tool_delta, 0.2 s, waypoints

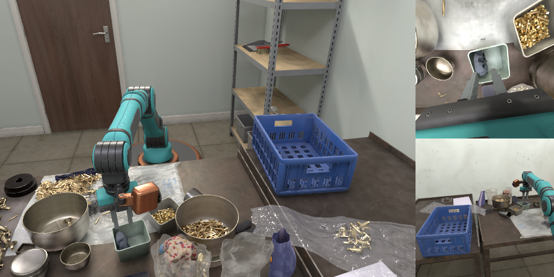R -243 637 664, 0 100 0, 92 0 40, 29. Camera 1511, 0 47 88, 100 -1 0

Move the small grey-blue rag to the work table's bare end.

R498499532
